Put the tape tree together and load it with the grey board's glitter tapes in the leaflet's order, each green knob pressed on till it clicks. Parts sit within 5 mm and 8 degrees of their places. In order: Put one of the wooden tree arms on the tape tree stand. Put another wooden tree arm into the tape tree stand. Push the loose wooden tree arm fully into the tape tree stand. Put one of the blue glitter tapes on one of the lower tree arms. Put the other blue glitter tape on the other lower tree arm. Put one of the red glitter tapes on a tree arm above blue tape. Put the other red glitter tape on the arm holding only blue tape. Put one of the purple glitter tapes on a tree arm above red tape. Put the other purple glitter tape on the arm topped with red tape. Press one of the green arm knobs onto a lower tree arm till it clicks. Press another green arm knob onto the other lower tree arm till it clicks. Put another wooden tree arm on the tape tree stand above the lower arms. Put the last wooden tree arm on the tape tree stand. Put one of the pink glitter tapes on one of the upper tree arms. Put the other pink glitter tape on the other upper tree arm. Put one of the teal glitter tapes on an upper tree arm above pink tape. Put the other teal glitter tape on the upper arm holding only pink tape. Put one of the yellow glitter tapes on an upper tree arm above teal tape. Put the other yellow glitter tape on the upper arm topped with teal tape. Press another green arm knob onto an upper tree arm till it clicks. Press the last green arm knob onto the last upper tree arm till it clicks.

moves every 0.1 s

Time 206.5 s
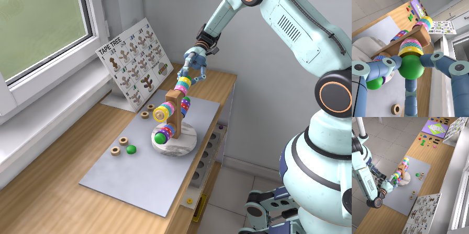C540 R507624456464529412411460523028t500479645i521511645m483511644e559546457

Rt500508496i489493495m509495496
Rt500499500i501500500m499500500
Rt500497500i502501500m497501500
Rt500496500i503502500m496502500
R498501496500500500500t500485501i512508501m484508502
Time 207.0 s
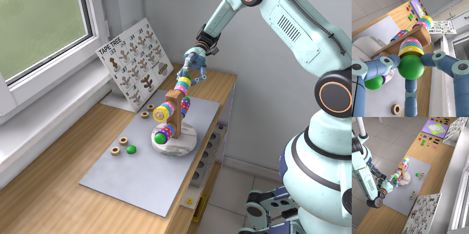C540 R507624456463529412411460523033t500475645i523512645m482511644e559546456

Rt500483501i514509502m481510503
Rt500489501m481510503
Ri504503500m491505501
Ri499500500m499500500
R501500502m503498500
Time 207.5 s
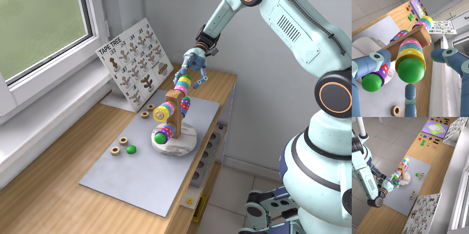C540 R507624455463529412411460523066t500461646i535520646m463521647e559546456

R503498508
R506494515501500500500m502499500
R505488523504501498500
R501485526507501496500
R499489518506501497500
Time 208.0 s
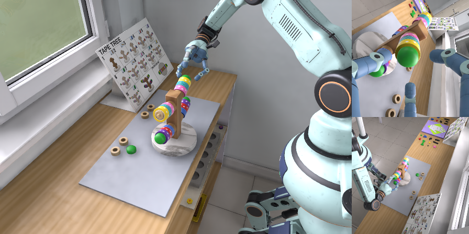C540 R508620464464535414410461522063t500461646i534520646m466520647e562545458

hold
hold
hold
hold
R481490505507501496500t500505500i495497500m505497500
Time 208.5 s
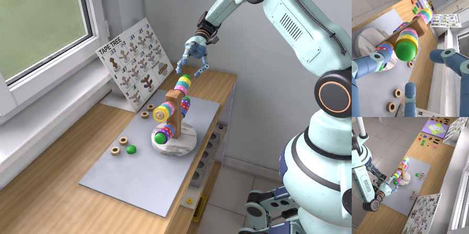C540 R507619466464539415410462521062t500461646i534519646m466519647e562544457

R462481508513502493500t500511500i490494500m510494500
R452483500516503492500t500512500i490494500m510494500
R448491491516503492500t500512500i490494500m511494500
R449499481516503492500t500512500i490494500m511494500
R453508475516503492500t500511500i490494500m511494500
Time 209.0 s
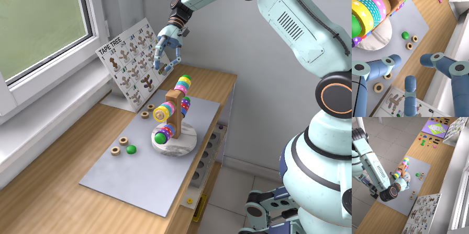C540 R482614463468566432406471515029t500479647i520511647m480511647e554539447

R456514470516503492500t500511500i489494500m510494500
R461520466516503492500t500507497i490494495m510494495
R467525464516503493500t500504500i496498500m504498500
R472528463516503493500t500508496i489494494m512493494
R476531462516503492500t500517491i479488486m521488486
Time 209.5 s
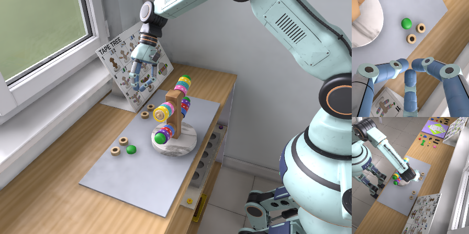C540 R463628445477587456403480513001t500491644i507504644m493504644e543535431

R480533461517503492500t500503499i496498498m504498498
R483535461517503492500t500508496i489494493m512494493
R486536461516503492500t500498502i500501501m500500501
R490538462514503493500t500505497i491495495m509495495
R493539463512502495500t500496503i504503504m495503503
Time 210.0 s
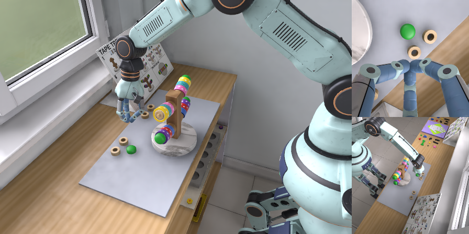C540 R456648425488598483401490514000t500491644i506503644m494503644e533538416

R495535468507501497500i504503503
R498530474
R500522482
R500516488
R499516492
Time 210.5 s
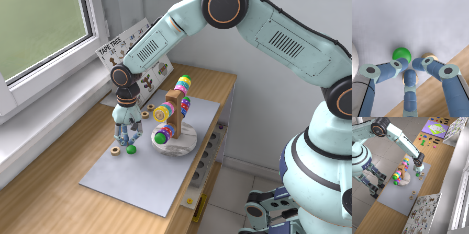C540 R455661414490599487401492514008t500488647i510506647m489506647e527544409

R499520496
R498518498
R499513499
R502507503
R505506507
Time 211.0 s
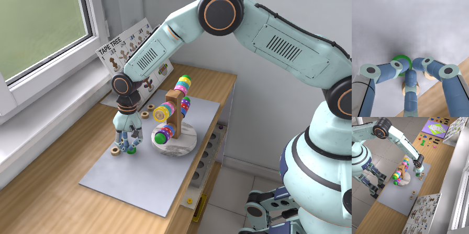C540 R455666414489599487401491514007t500490646i510506647m490507646e525548409

R507506510t500498501
R508504510t500497501
R507498508t500496502
R504492504t500495502m496497501
R501492502t500498501m498499501
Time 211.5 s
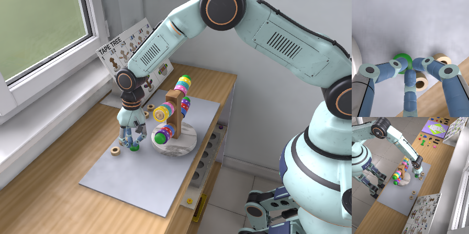C540 R458664417489599487401491514010t500486647i510506647m489505647e527546411

hold
Rt500501499m501501500
hold
R500498500t500496500i505503500m496503500
R501493500502501499500t500483500i516509500m485509500
R501489501504503497500t500475500i523513500m477513500
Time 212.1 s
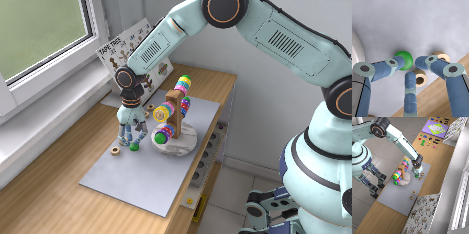C540 R458662418490599489401492515027t500477647i518510647m482510647e527544411

R502490502506504494500
R503492504508505493500
R503496504507505494500t500496500
R502498503505503496500
R501500501503502497500
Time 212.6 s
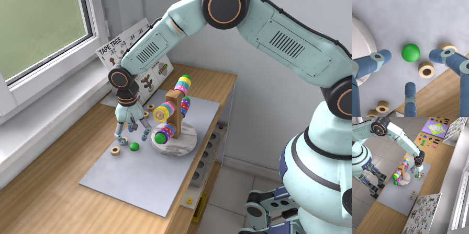C540 R459659420500600500402500522062t500461647i534519647m466519647e527544408

hold
hold
hold
R500507501t500503499i496498499m505497499
R499514501t500512497i485491495m515491495
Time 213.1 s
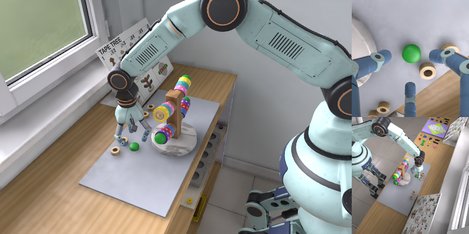C540 R460661420501600500403501523059t500463646i532518646m468518647e526545408

R499520501t500505499i493496498m507496498
R499521500t500514497i484491495m516491495
R499520500t500496502i506504503m494504503
R500516500t500495502
R500509500m490506503
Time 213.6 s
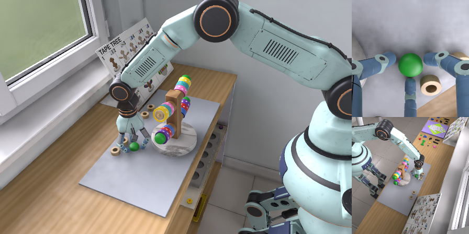C540 R459671420501600500403500523048t500467646i527515646m473515646e523552408

hold
Ri504502501m496502501
Ri505503501m496502501
Rt500506500i497498501m503498501
Rt500512500i491495501m509495501
Rt500513500
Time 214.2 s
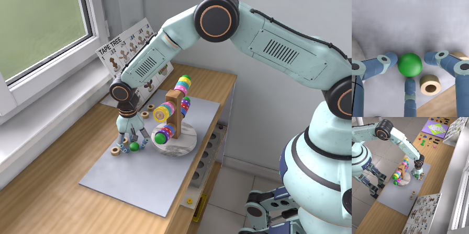C540 R459671420500600500403500523041t500473647i525514647m474514647e523552408

R501496500t500508500i490494500m511494500
R501489500500499499500t500513494i483491492m517490492
R500480498502495496500t500524487i470483480m530483480
R499474495504492492500t500530482i465480472m536480472
R499472492505489488500t500528484i466481474m535481474
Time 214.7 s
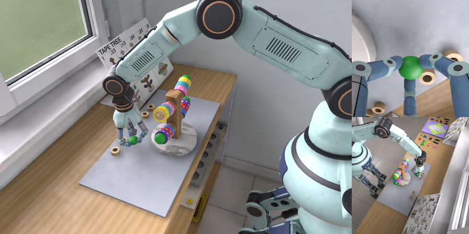C540 R459661419508600504401507514028t500480645i519511646m480511646e524549406

R500473489506488487500t500529482i464480471m537480471
R502474486506488487500t500530482
R503476484506487487500i463479471m538480470
R503478483506487486500
R504479482506487486500
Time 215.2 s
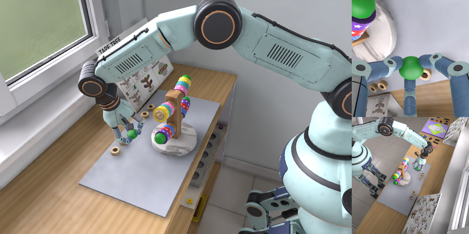C540 R461648411529594520405531493027t500480645i519511646m480511646e521551398

R505481482506488486500
R506483482506488487500
R507483483506487487500
R508484484506487487500
R508485485506488487500
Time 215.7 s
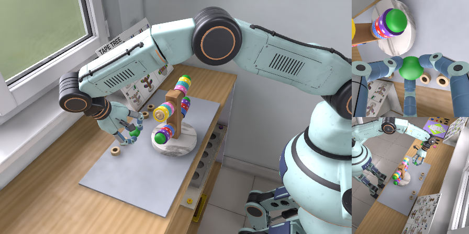C540 R465638403543582538419554476027t500480645i519510646m480511646e519555387

R509485485506488486500
R510486486506488486500
R511486487506487487500
R511486489506487487500
R511487490506488487500
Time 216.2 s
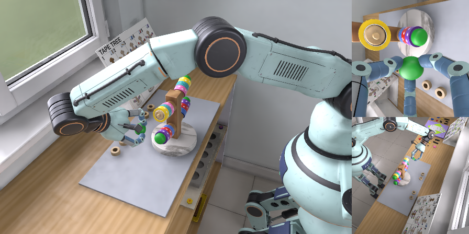C540 R471630396549565558442574467027t500480645i519510646m480511646e519557378

R511488491506488486500
R511488492506487486500
R511489493506487487500t500529483i462480471
R511490494506488487500
R511491495506488487500
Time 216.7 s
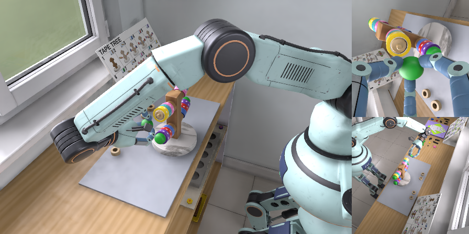C540 R477623393547546575470589465027t500480645i519511646m480511646e520556371

R510492496506487487500
R508493498506488488500
R506495498505490489500
R504497499504492491500
R503499500503494493500
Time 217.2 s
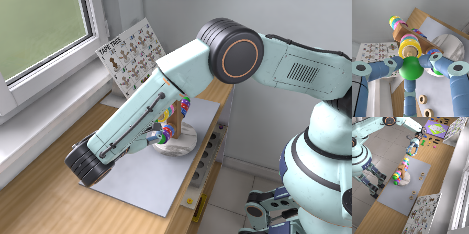C540 R480620393539530587495595470027t500480645i519511646m480511646e522554366

R501500500502496496500t500528483i462481470m539481469
hold
R500500500
hold
R501500501
R504503509499500501500
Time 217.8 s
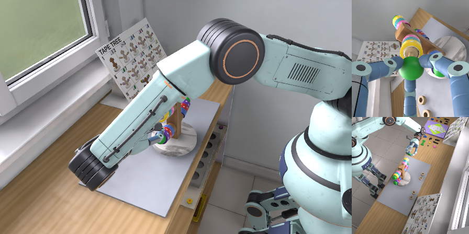C540 R480620393537528589498596471027t500481645i519511646m480511646e523554365

R507505517498500502500
R507504518498500501500
R506504513
R504503510
R503502508
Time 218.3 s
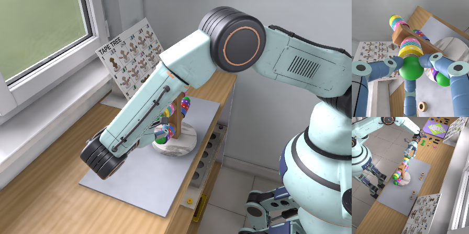C540 R484622400537530588496595469027t500481645i519511646m480511646e523550370

R502501505
hold
hold
hold
R501501502
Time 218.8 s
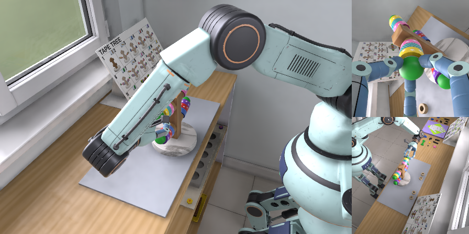C540 R484622402537530588496595469027t500481645i519511646m480511646e524549370

R502502504
R502501505
R502501505
R502502505
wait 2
Rt500515493i478490488m522489488
Rt500501500i499500500m501500500
Rt500498500i501501500m499501500
Rt500496500i503502500m497502500
